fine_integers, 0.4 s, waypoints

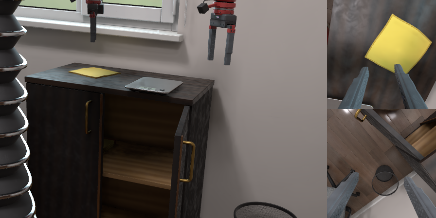R 597 40 948, 0 0 -100, 0 100 0, 80. L 384 616 937, 4 5 -100, 40 92 6, 45. Camera -186 -1064 1144, 46 85 -27, 89 -46 7
59686,3999,94752,-12,-31389,51,8000,38359,61636,93683,6332,30437,826,4494

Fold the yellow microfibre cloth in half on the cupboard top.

59702,3992,94740,-6,-31399,31,8000,34884,63390,87023,13868,27248,2078,2692
